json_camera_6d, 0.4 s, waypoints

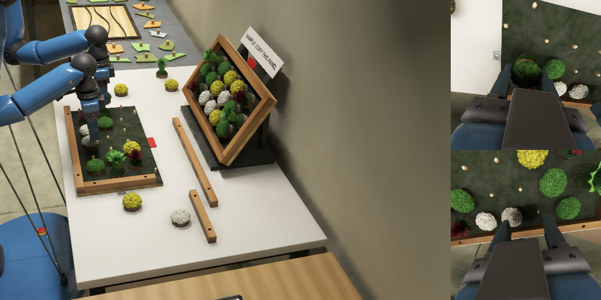R -413 -61 1716, -2 81 59, 31 56 -77, 61. L -425 -184 1908, -3 83 55, 31 53 -79, 52. Base. Camera 1027, 8 -83 -55
{"right": {"position": [-0.413, -0.061, 1.716], "rotation": [0.951, -0.166, 0.262, 0.310, 0.561, -0.768], "gripper": 0.061}, "left": {"position": [-0.425, -0.184, 1.908], "rotation": [0.952, -0.146, 0.270, 0.305, 0.533, -0.789], "gripper": 0.052}, "base": [0.000, 0.000, 0.000]}

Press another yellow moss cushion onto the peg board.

{"right": {"position": [-0.345, -0.017, 1.615], "rotation": [0.947, -0.238, 0.214, 0.310, 0.515, -0.799], "gripper": 0.072}, "left": {"position": [-0.351, -0.129, 1.851], "rotation": [0.950, -0.115, 0.291, 0.306, 0.540, -0.784], "gripper": 0.039}, "base": [0.000, 0.000, 0.000]}
